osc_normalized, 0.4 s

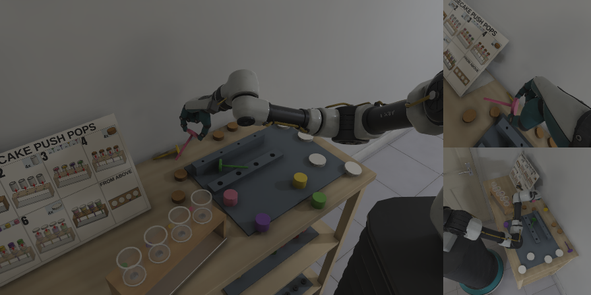R 502 -479 202, 21 1 -98, 81 -56 17, 24, tips 15 20 124, 15 72 125, 6 45 62, -10 42 56, -22 42 51. Base. Camera 446 299 803, -3 -76 -65, -100 3 1

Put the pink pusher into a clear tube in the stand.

[-0.004, 0.265, 0.156, -0.188, 0.071, 0.346, 0.82, 0.000, 0.000, 0.000, 0.000, 0.000, 0.000, 0.000, 0.000, 0.000, 0.000, 0.000, 0.000, 0.000, 0.000, 0.000, 0.000, 0.000, 0.000]
